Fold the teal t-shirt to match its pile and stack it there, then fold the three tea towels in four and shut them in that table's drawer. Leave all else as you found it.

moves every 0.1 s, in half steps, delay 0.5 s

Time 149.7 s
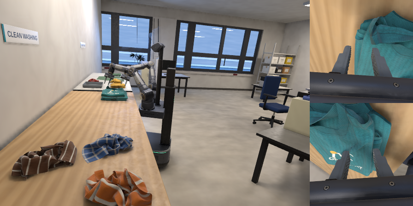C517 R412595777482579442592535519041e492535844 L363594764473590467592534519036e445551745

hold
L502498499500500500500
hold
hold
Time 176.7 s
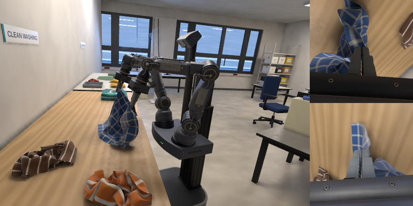C517 R441563542465594493587535536003e502515613 L474564473466594491425467443002e573513472

hold
hold
hold
hold
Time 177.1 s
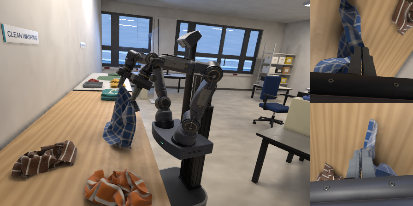C517 R443556544460591492584540538003e507515615 L475557471460591492418460459002e576514471

hold
L502500503
hold
hold
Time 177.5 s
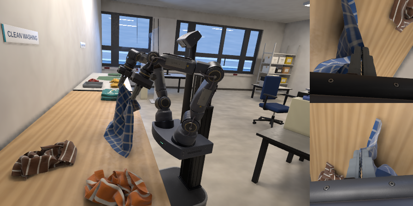C517 R443555544459591492583541538003e508514615 L475556470458591492417459462002e577514471

L501498502500502500500
hold
hold
hold
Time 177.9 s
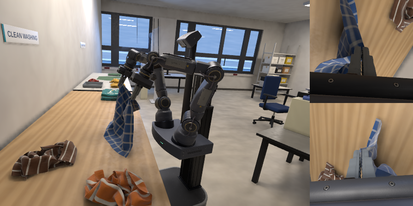C517 R443555544459591492583541538003e508514615 L475556470459591492417459462002e577514471

L503498501
hold
hold
hold
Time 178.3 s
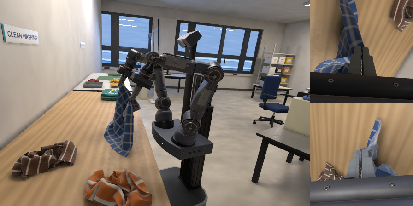C517 R443555544459591492583541538003e508514615 L475556470459591492417459463002e577514471

hold
hold
R500484507499500506500 L506484494498500504500
R497468514499500510500 L509468487498500508500
R495448522499500513500 L513448482499500513500
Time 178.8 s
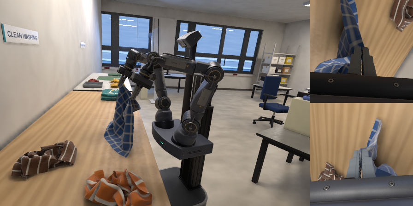C517 R443555544459591492583541538003e508514615 L475556470459591492417459463002e577514471

R493438526497500514500 L514440477498500515500
R492432529496500517500 L515434471496500517500
R491436527496500517500 L516436473495500515500
R492450521497500514500 L511450481498500511500
R495466515498500508500 L506464487498500508500
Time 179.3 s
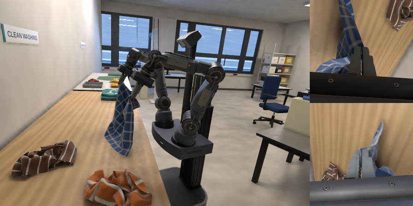C517 R443550547454589492581545537003e511514616 L476550468454588491419455463002e580515470

R498482508500500504500 L503482493
R499492503 L503492498499500503500
hold
hold
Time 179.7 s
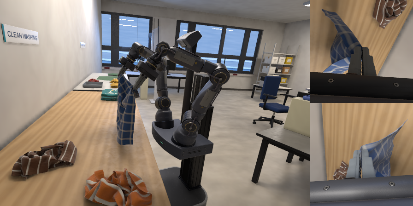C517 R441538551446583489576554536003e515514617 L479539463446583489424446464002e584516470

hold
B499495498
B498486495
B496474491
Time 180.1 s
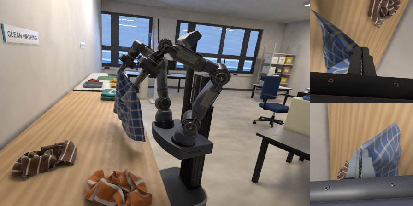C517 R440535553444582489575556536003e517514618 L479536462444582489425444464002e585516470

B494463487
B493454483
B491446480
B490439478
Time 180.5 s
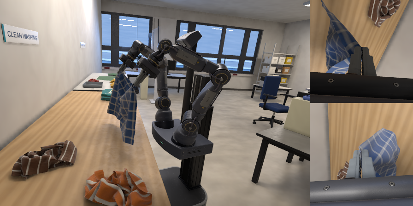C517 R440535555444582490575556536003e516514620 L478536464443582490425444464002e584516472

B489434476
R502498503498500501500 B488431475
B488431475
B488431475
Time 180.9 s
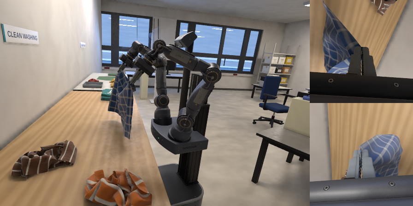C517 R436535578443582493576556533003e515514640 L470536486443582492424444468002e576516488

B489435476
B490440478
B492448481
B493457484
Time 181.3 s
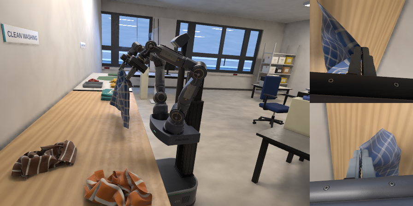C517 R432535615443582496578556527003e516514670 L459536520443582496422444473002e565516515

B495466488
B496477492
B498488496
hold
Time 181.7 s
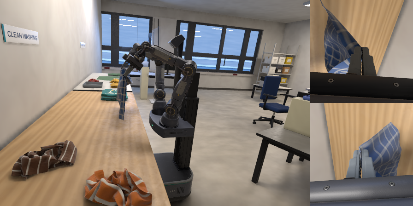C517 R430535645443582499580556522003e517514692 L452536549443582499420444478002e559516534

hold
hold
hold
hold
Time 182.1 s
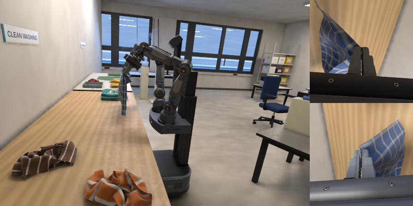C517 R430535661443582501580556520003e519514708 L449536564443582501419444481002e555516549

hold
hold
hold
hold
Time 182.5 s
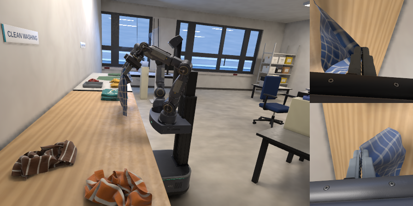C517 R430535661443582501580556520003e519514709 L449536564443582501420444481002e555516550

hold
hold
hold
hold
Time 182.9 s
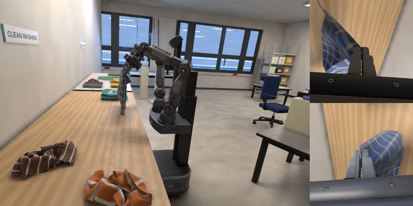C517 R430535661443582501580556520003e519514709 L449536564443582501420444481002e554516550

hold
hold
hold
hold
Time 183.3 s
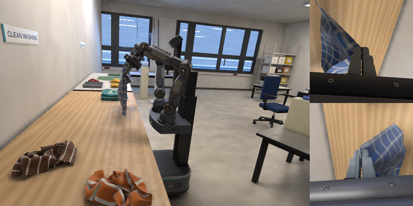C517 R430535661443582501580556520003e519514709 L449536564443582501420444481002e555516550

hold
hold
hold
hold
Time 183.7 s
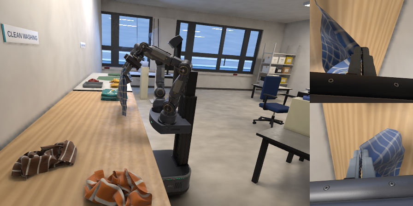C517 R430535661443582501580556520003e519514709 L449536564443582501420444481002e555516549

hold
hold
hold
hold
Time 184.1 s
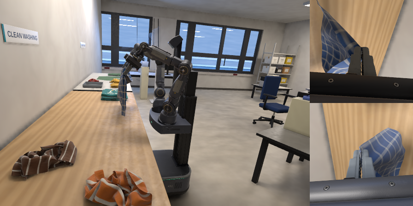C517 R430535661443582501580556520003e519514709 L449536564443582501420444481002e555516549

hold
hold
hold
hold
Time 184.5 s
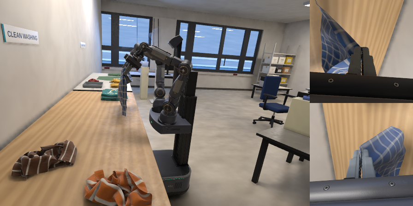C517 R430535661443582501580556520003e519514709 L449536564443582501420444481002e555516549

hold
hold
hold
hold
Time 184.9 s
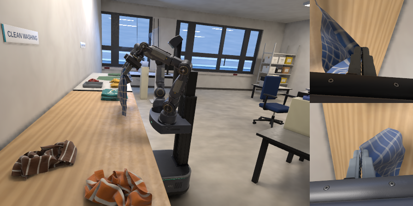C517 R430535661443582501580556520003e519514709 L449536564443582501420444481002e555516550

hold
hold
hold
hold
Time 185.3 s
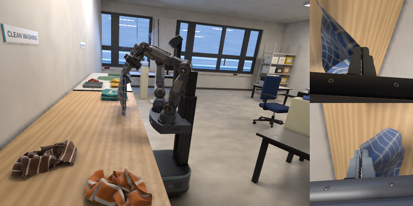C517 R430535661443582501580556520003e519514709 L449536564443582501420444481002e555516550

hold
R502500503499500498500 L503498493499500498500
R500502507496498498500 L503498486496498498500
R499504513495498496500 L503498479495498496500
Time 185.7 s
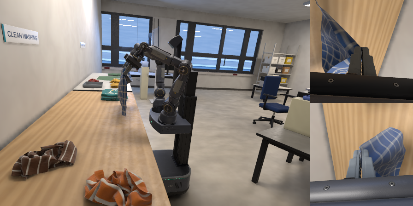C517 R430535661443582501580556520003e519514709 L449536564443582501420444481002e555516550

R500506514492498495500 L505498475494498494500
R500506514491498494500 L506498472491496494500
R497506514491498494500 L508498471491496494500
R497508514493498493500 L506496472491498494500
R497508514493498493500 L508498471493498493500
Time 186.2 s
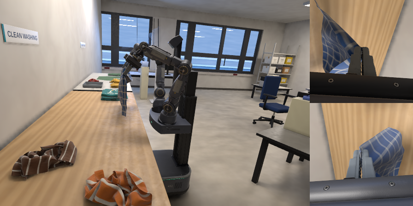C517 R430535662444583499581555519003e520514709 L450536562444583500419445481002e554516550

R498506511494498494500 L505498478494498494500
R500504507 L503498486496498498500
L501498494
hold
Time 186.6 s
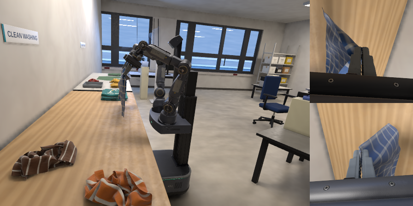C517 R429537665447585494583553518003e521514709 L451536557448585494417448482002e553516550

hold
hold
hold
R501500502
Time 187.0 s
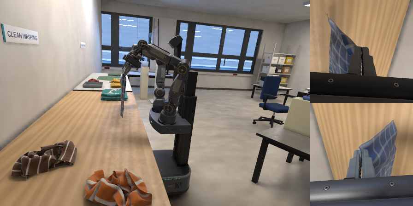C517 R429538667450586491585550517003e522514709 L451535552451586490415450483002e552515551

R502500503
R502500503499500498500
hold
hold
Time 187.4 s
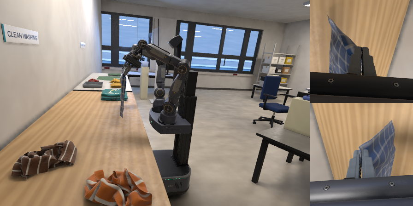C517 R429538667450586491585550517003e522514709 L451535552450586490415450483002e552515551

hold
hold
hold
hold
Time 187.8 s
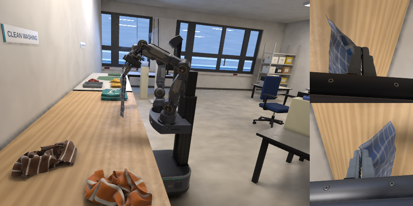C517 R429539667451587490585550517003e522514709 L451535552450586490415450483002e552515551

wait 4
R488506500 L487506494
R471516499 L472514489
R451528498 L455526486
R445534495499500503500 L447534484
R444540493 L444542483
R445542492499500503500 L445546488499500503500
